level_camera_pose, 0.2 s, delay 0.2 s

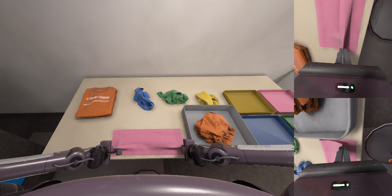R 233 711 187, 0 91 41, 0 41 -91, 2. L -224 708 178, 0 92 40, 0 40 -92, 2. Base. Head 0 50. Camera 755, 0 77 64, 100 0 0
R558678297500591541500541409002 L444677295500592540500540408002 B500500500 E500500

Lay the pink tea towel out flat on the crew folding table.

R559682295500591542500542409000 L444682292500591541500541409000
